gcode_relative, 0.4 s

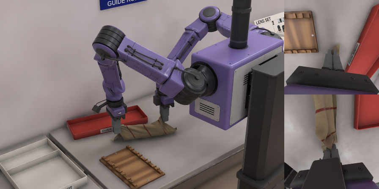R 364 41 866, -1 0 -100, 94 -35 0, 7. L 440 253 867, 0 -1 -100, 94 -34 1, 6. Base. Camera -719 1210 1815, 64 -61 -46, -70 -71 -2

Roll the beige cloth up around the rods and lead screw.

T1 G91 G1 X32.5 Y37.4 Z-3.9 A0.0 B0.4 C-0.5 S7.6
T2 G91 G1 X34.6 Y37.1 Z-3.5 A-0.2 B0.1 C-0.7 S1.7
